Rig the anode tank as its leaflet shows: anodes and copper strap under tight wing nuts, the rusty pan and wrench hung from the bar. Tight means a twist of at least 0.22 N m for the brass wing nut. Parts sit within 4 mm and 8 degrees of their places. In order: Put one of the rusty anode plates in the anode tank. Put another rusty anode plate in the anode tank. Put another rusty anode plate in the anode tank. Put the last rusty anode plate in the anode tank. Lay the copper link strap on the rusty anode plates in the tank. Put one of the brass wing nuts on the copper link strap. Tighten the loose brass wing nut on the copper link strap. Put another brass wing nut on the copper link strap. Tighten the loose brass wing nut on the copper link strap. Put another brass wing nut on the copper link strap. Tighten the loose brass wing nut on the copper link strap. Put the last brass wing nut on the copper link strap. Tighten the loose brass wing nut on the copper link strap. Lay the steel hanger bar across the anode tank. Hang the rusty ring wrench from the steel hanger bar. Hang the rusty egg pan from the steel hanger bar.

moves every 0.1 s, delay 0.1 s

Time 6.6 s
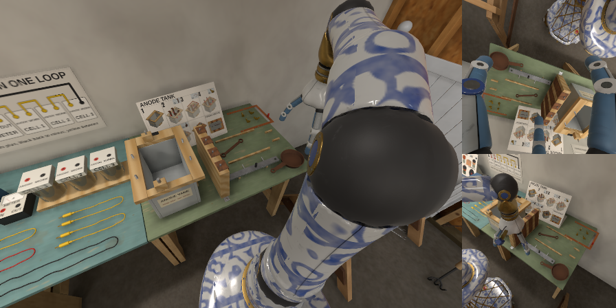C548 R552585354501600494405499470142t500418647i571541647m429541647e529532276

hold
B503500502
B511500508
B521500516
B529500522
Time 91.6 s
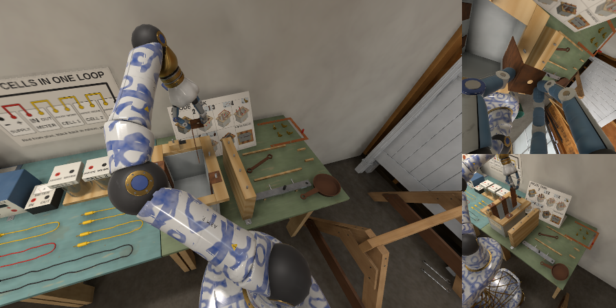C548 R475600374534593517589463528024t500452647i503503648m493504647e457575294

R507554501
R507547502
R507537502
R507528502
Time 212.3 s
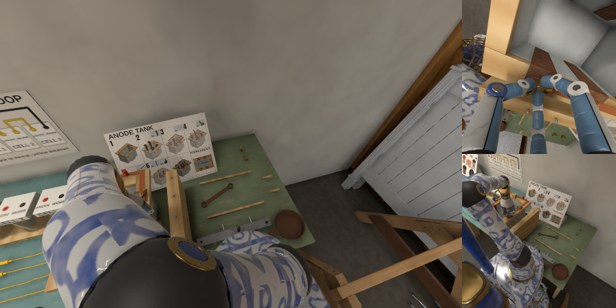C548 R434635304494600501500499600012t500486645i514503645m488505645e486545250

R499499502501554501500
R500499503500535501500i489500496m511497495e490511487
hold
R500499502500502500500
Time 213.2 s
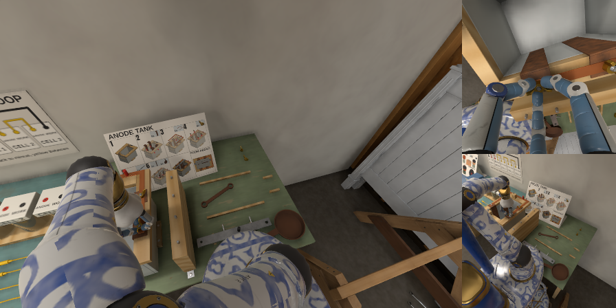C548 R434635303495600504549499587014t500485645i514503646m486505646e482550244

R501500502501481500500t500498500i502502500m499502500
R501500501501465500500t500498500i502502500m498502500
R500501500500450499500t500495500i506505500m495504500
R501500501500444499500t500487500i510508500m490507500e512487520
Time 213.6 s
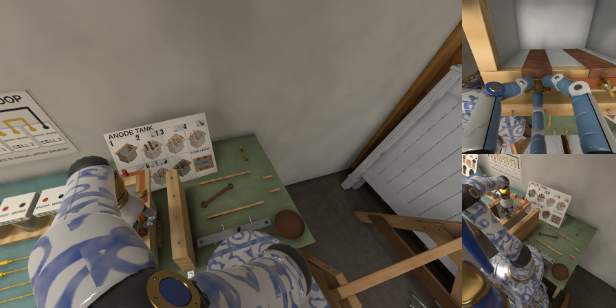C548 R434635304494600501503499600020t500482645i517506646m484507646e486545249

R501500501500442500500t500484501i509508501m491507501
R502500500500442500500t500486501i506506501
R501499500500442500500t500496500m497503500e511491518
R500499499500442500500t500502500i501502500m498502500
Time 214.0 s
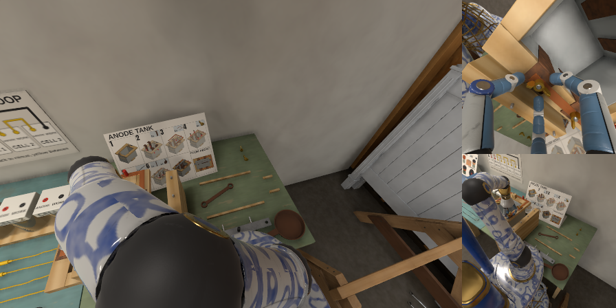C548 R433635306495600497427499568045t500465646i525514647m475514647e491541258

R500500499500443500500t500505500
R500499500500443500500e506496513
R500499500500443499500
R500499500500442499500
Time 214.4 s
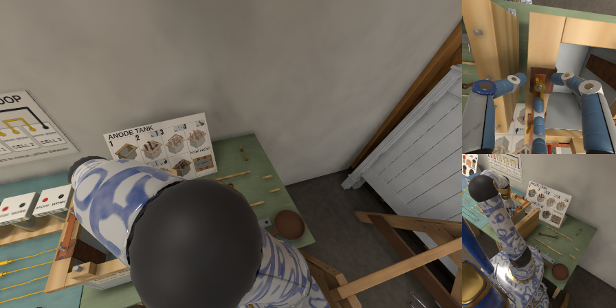C548 R432635305500600494400499490044t500470646i526515646m474515646e494539264

R500499501500442500500
R500500500500443500500e504498508
R500500500500443500500
R500500500500443500500
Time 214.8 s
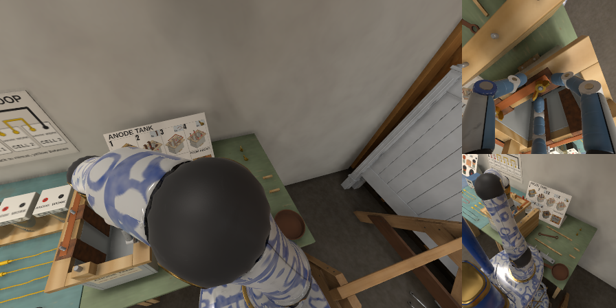C548 R431635304504600496442499419044t500470646i526515646m474515646e496537268

R500499501500443500500
R500499500500442500500e502499505
R500500500500442500500
R500500500500443500500
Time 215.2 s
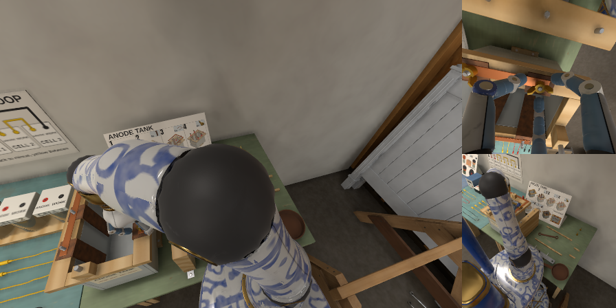C548 R431635303506600501523499403044t500470646i526515646m474515646e497537271

R500500500500447500500
R500500499500466500500
hold
R500500500500498500500
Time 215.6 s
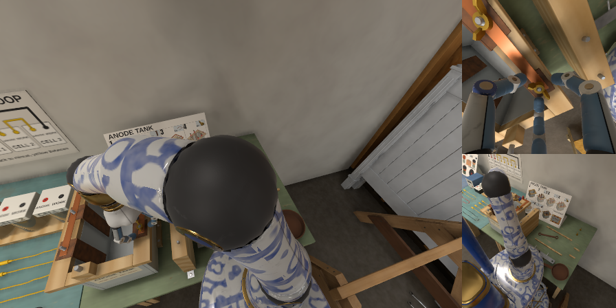C548 R432635302505600504568499426044t500470646i526515646m474515646e498537273

hold
hold
R501499500500525500500t500502500i498499500m502499500
R501499500500546500500t500508500i493496500m507496500e498501493
